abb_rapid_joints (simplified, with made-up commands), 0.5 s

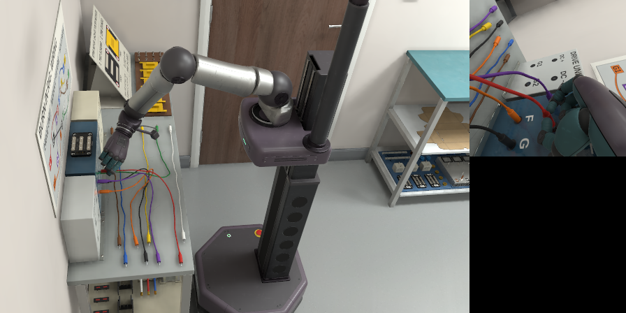R joints -12 68 -33 94 -67 -80 -5, 605 56 131, 57 23 -79, -2 96 26, 1, tips 17 35 106, 18 57 108, 7 45 64, -10 43 57, -22 42 52. Torso joints 858. Base. Camera 495 1208 1295, -20 -70 -68, -98 17 11
MoveAbsJ [-11.5,68.0,-32.8,94.1,-67.4,-80.3,-5.4], v10, fine, tool0;
g_MoveTo 1.2;
Set_thumb [17.5,35.0,106.2];
Set_index [18.4,57.5,107.6];
Set_middle [6.7,45.1,63.6];
Set_ring [-9.9,42.9,56.8];
Set_little [-21.6,41.5,51.6];
Set_torso [858.4];
Set_base [0.0,0.0,0.0];

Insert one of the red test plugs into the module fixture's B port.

MoveAbsJ [-11.3,68.4,-32.8,92.4,-67.5,-79.8,-4.2], v20, fine, tool0;
g_MoveTo 0.4;
Set_thumb [19.7,56.1,93.4];
Set_index [22.5,38.5,95.6];
Set_middle [6.8,44.2,63.2];
Set_ring [-9.9,43.0,55.8];
Set_little [-21.6,41.5,50.4];
Set_base [0.1,0.0,0.0];
